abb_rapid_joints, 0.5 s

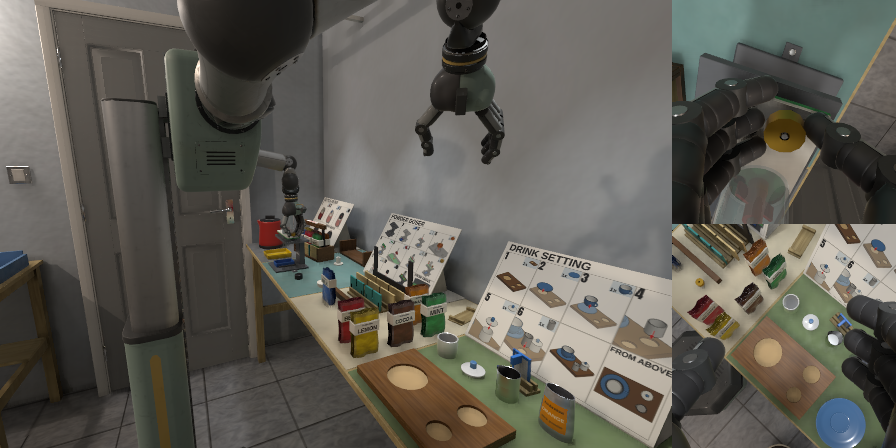R joints 110 103 -77 120 -83 29 162, 414 -424 1321, 45 45 -77, 71 -71 0, 79, tips 0 -49 145, 23 47 146, 0 47 147, -23 48 147. L joints 20 78 -33 99 -77 -14 117, 407 512 983, 4 1 -100, -97 -24 -4, 25, tips 0 22 143, 23 -13 146, 0 -21 147, -23 -19 146. Torso joints 906. Base. Camera -32 -860 1296, 42 89 -19, 90 -43 -1
T_ROB_R: MoveAbsJ [110.4,102.7,-76.9,119.9,-82.9,29.1,162.4], vmax, fine, tool0;
T_ROB_R: g_MoveTo 78.9;
T_ROB_R: Set_thumb [0.0,-49.2,144.9];
T_ROB_R: Set_index [23.0,47.5,146.5];
T_ROB_R: Set_middle [0.0,47.4,146.5];
T_ROB_R: Set_ring [-23.0,47.6,146.6];
T_ROB_L: MoveAbsJ [20.1,78.3,-32.9,99.0,-77.2,-13.8,116.5], vmax, fine, tool0;
T_ROB_L: g_MoveTo 25.2;
T_ROB_L: Set_thumb [0.0,22.3,142.9];
T_ROB_L: Set_index [23.0,-13.3,146.3];
T_ROB_L: Set_middle [0.0,-20.6,146.5];
T_ROB_L: Set_ring [-23.0,-18.7,146.2];
Set_torso [906.1];
Set_base [0.0,0.0,0.0];

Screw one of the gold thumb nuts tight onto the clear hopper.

T_ROB_R: MoveAbsJ [110.4,102.4,-76.9,119.7,-82.9,28.9,162.6], vmax, fine, tool0;
T_ROB_R: g_MoveTo 79.3;
T_ROB_R: Set_thumb [0.0,-49.0,144.8];
T_ROB_R: Set_ring [-23.0,47.5,146.6];
T_ROB_L: MoveAbsJ [20.0,77.9,-33.1,98.3,-76.8,-14.0,115.7], vmax, fine, tool0;
T_ROB_L: g_MoveTo 5.0;
T_ROB_L: Set_thumb [0.0,-4.0,131.6];
T_ROB_L: Set_index [23.0,1.3,139.8];
T_ROB_L: Set_middle [0.0,-4.9,140.5];
T_ROB_L: Set_ring [-23.0,-3.2,140.7];
Set_base [-0.1,-0.1,0.0];
